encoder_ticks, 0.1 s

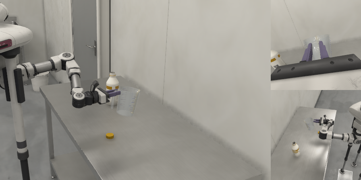R joints 31 98 107 118 -3 -107 71, 429 -569 252, 76 -65 3, -66 -76 0, 22. Torso joints 687. Camera -1137 -1161 899, 89 28 -35, 31 -95 3
2397,3167,3260,3395,2009,835,2857,22,687

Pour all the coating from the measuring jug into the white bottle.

2465,3147,3297,3324,2059,832,2845,0,687
